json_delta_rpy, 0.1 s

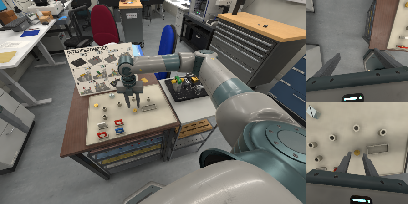R 576 -173 802, 0 0 -100, -50 -86 1, 44. L 562 331 937, 0 0 -100, -1 -100 0, 128. Camera 124 -39 1338, 58 -34 -74, -50 -86 0

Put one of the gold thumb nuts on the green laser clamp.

{"right": {"position": {"x": -0.3, "y": 0.2, "z": -3.2}}, "left": {"position": {"x": 0.0, "y": -0.3, "z": 0.1}}}
